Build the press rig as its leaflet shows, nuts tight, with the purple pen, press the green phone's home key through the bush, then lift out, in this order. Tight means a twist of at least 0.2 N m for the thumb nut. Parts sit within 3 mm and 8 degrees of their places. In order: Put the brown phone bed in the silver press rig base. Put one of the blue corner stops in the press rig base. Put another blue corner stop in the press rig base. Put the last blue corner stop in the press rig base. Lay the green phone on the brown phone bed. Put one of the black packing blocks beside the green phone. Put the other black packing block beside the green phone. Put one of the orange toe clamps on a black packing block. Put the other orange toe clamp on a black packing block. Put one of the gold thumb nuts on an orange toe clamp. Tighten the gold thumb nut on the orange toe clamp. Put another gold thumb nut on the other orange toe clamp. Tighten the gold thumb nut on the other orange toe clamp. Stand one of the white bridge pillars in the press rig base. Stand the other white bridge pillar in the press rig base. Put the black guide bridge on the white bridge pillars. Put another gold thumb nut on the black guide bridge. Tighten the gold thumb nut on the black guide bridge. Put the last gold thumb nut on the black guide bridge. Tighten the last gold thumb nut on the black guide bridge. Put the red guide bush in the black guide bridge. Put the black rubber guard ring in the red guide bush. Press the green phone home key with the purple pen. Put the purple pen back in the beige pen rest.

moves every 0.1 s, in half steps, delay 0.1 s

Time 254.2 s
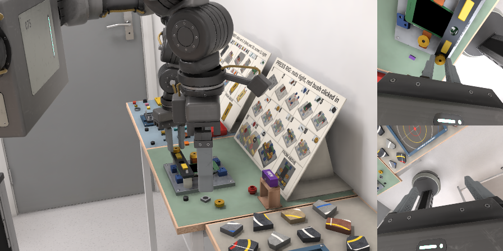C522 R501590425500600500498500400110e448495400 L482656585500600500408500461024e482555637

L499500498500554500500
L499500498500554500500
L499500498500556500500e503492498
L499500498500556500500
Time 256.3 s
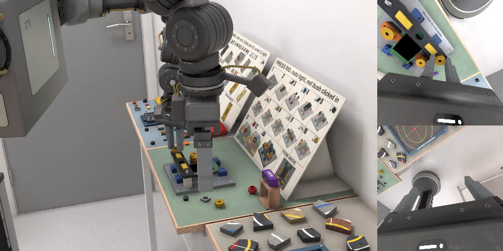C522 R501590425500600500498500400110e448495400 L482656585500600500422500563024e483553636

hold
L500500500500502500515
L500500500500502500509
hold
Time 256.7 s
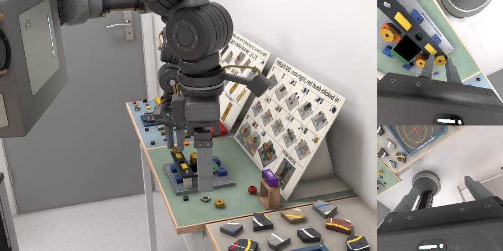C522 R501590425500600500498500400110e448495400 L482656585500600500423500564035e483553636

hold
L499498498500500500503
L503484493500494500500
L507470485500488500500
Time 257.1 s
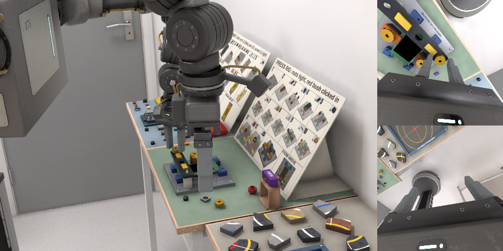C522 R501590425500600500498500400110e448495400 L482655584500600500423500563035e483552635

L515476472500476500500
L520492459500466500500
L522504455500460500500
L522506455500460500500
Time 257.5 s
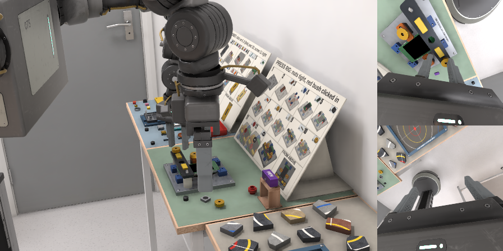C522 R501590425500600500498500400110e448495400 L486653577500600500411500546035e486551629

L520506456500460500500
L521504458500460500500
L523504456500460500500e516504454
L525504455500460500500
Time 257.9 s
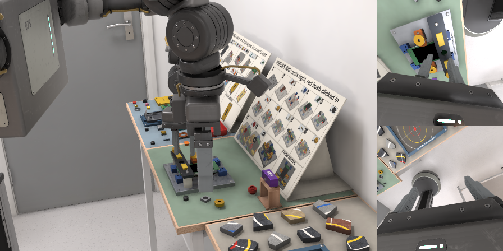C522 R501590425500600500498500400110e449495400 L490654569499600500402499519035e490553621

L523504456500460500500
L525504455500460500500
L523504456499460498500
L523504456499460498500
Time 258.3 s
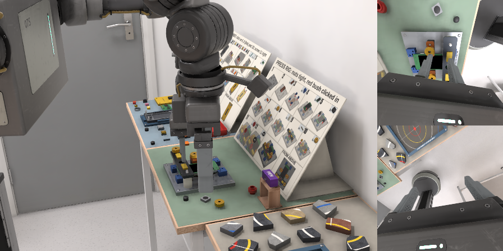C522 R501590425500600500498500400110e449494400 L495654561499600500400499494035e492554614

L521504458500460500500
L522504455500460500500
L522506455502460499500
L522506455502460499500
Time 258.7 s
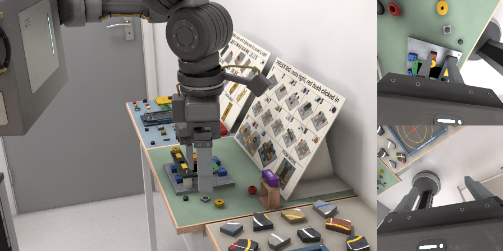C522 R501590425500600500498500400110e449494400 L499656552499600500406499466035e494557606

L520504456500460500500
L521504458499460498500
L523504456499462498500
L523504456500462500500
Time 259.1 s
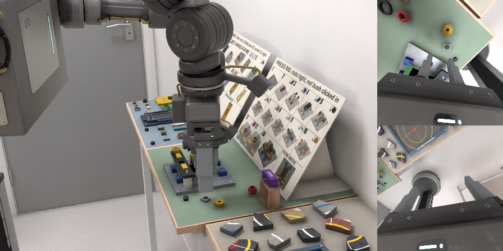C522 R501590425500600500498500400110e449494400 L504657543500600500419500441035e495560597

L522504455500460500500
L522506455500460500500
L521518460500464500500
L520530466499470498500
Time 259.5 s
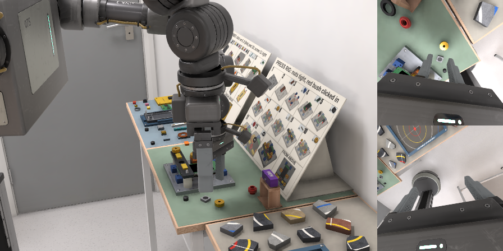C522 R501590425500600500498500400110e449494400 L509658533499600500441499419035e494564586

L512542479500480497500
L506542491502490499500
L502528499
hold
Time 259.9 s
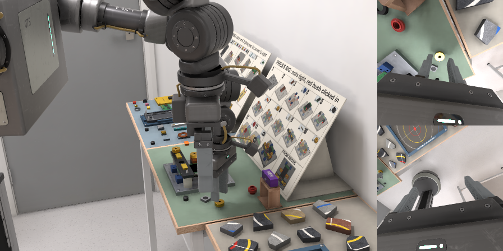C522 R501590425500600500498500400110e449494400 L511666530499600500449500414035e493569581

L500500500499500498500
hold
hold
L498512501
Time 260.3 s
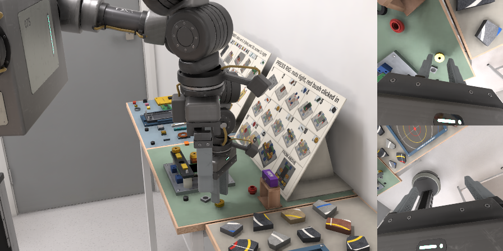C522 R501590425500600500498500400110e449494400 L511666530500600500449500414035e493569581

L497522502
L497524502
L498518501
L500512500
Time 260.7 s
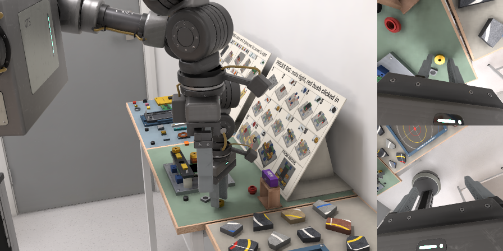C522 R501590425500600500498500400110e449494400 L511670530500600500449500414035e492572581

hold
hold
L500500500500500500464
hold
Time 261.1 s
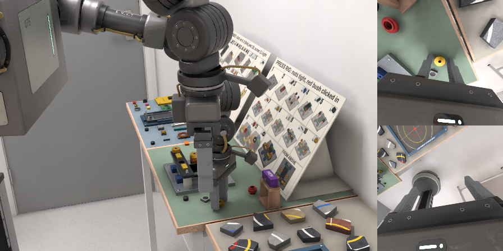C522 R501590425500600500498500400110e449494400 L511671530500600500449500414035e492573580

hold
hold
L498496501
L495480504500496500500
L491464509500488500500
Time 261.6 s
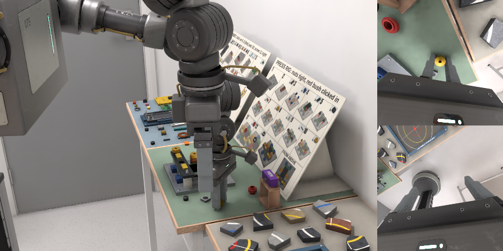C522 R501590425500600500498500400110e449494400 L510671530500600500449500414024e492573580

L484460519500476500500
L477468526500466500500e506486543
L473476531500462500500e504490544
L473480531500462500500e502494540
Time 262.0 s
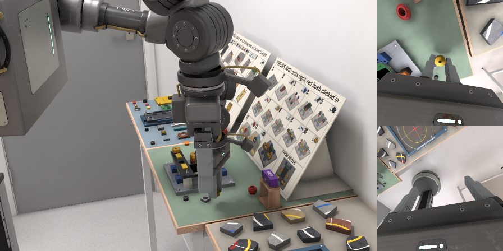C522 R501590425500600500498500400110e449495400 L508664533501600500462500407024e494569586

L474478529500462500500e502482538
L472480530500460503500e503476532
L474480529500460503500e502478530
L474480529501462502500e501478529
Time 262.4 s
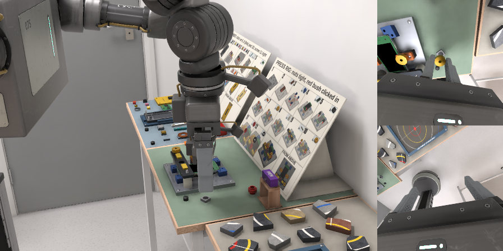C522 R501590425500600500498500400110e448495400 L502660540501600500489500401024e494566594

L472480530500462500500e501474526
L472480530500460500500e500478527
L474478529500460500500e500474527
L474478529501462502500e500468524
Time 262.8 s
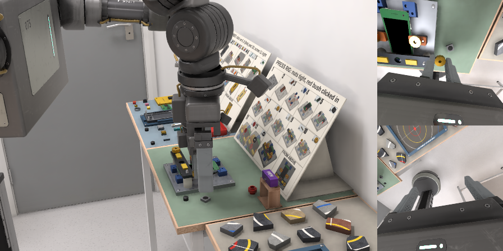C522 R501590425500600500498500400110e449495400 L496655546501600500520499402024e494560602

L474480529501464502500e499476526
L476484525500466500500e497486527
L482498520500472500500
L491510514500482500500
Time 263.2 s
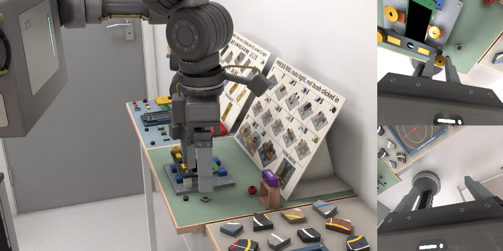C522 R501590425500600500498500400110e448495400 L491652551501600500541500409024e494557606

L496512508
hold
hold
hold
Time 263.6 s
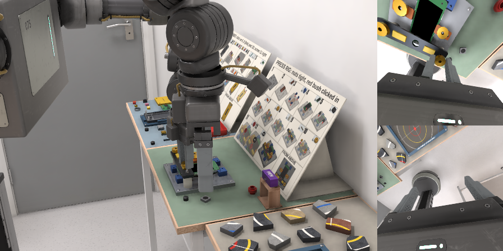C522 R501590425500600500498500400110e448495400 L490654553501600500549500413024e493559607

hold
L500504500498500504500
L500508500497500507500
L500512500
L500512500
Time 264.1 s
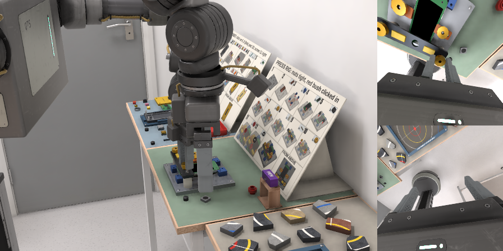C522 R501590425500600500498500400110e448495400 L490655553498600499549500413024e493560608

L500512500
L500500500
hold
hold
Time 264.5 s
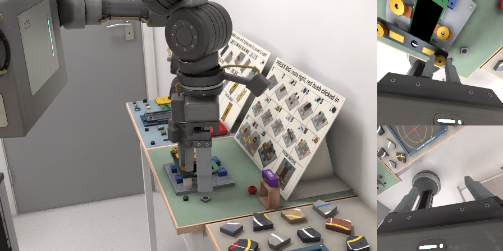C522 R501590425500600500498500400110e448495400 L490656553498600499548500413024e493560608

hold
hold
hold
L500494500
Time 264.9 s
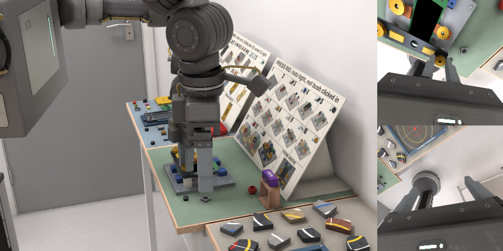C522 R501590425500600500498500400110e448495400 L490656553498600499549500413024e493560608

L501490502
L501490502
hold
hold
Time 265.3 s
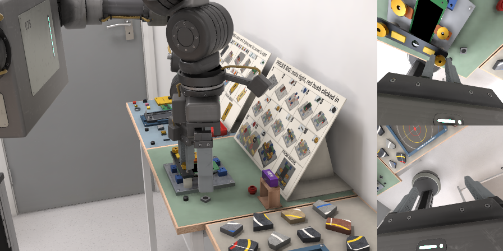C522 R501590425500600500498500400110e448495400 L490654553498600499549500413024e493559608

hold
L499502498
L499504498
L502508499
L503512500
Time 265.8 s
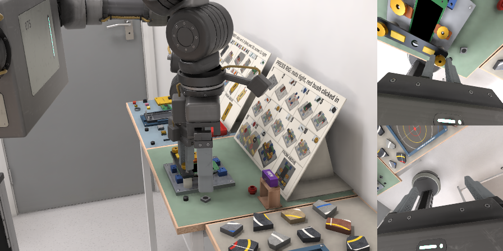C522 R501590425500600500498500400110e448495400 L490655553498600499548500413024e493560608

L501514502
L500512503
hold
L500500500
